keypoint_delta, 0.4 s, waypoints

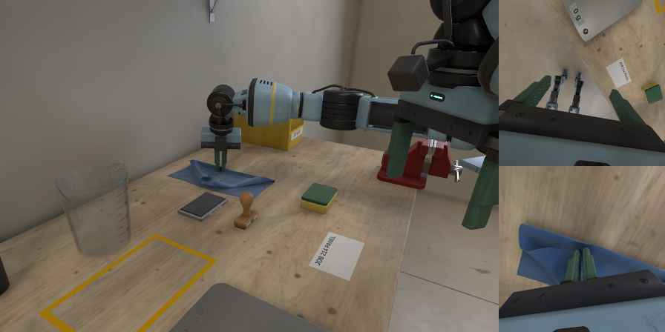R -78 384 877, -4 99 13, 100 3 6, 6. L 213 165 327, 0 100 0, -26 0 97, 110. Camera 403, 1 40 92, 100 -2 0

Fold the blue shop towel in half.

R493500500508501500496500499 L500500500501499500501499500
